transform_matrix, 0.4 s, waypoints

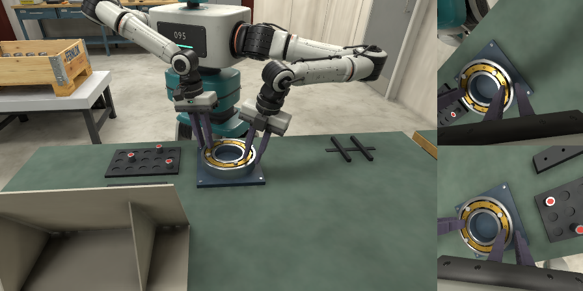R 275 180 924, -2 20 -98, 12 -97 -20, 22. L 257 337 923, 2 -20 -98, -11 97 -20, 26. Base. Camera 870 637 1405, -69 -47 -55, -56 83 -2
right matrix: 0.993 0.120 -0.022 0.275 0.122 -0.971 0.203 0.180 0.003 -0.204 -0.979 0.924; gripper: 0.022
left matrix: -0.993 -0.114 0.020 0.257 -0.115 0.972 -0.204 0.337 0.004 -0.205 -0.979 0.923; gripper: 0.026
base: 0.000 0.000 0.000

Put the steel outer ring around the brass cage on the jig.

right matrix: 0.993 0.119 -0.023 0.275 0.121 -0.971 0.204 0.179 0.002 -0.206 -0.979 0.924
left matrix: -0.993 -0.117 0.020 0.257 -0.118 0.971 -0.209 0.338 0.005 -0.210 -0.978 0.922; gripper: 0.022
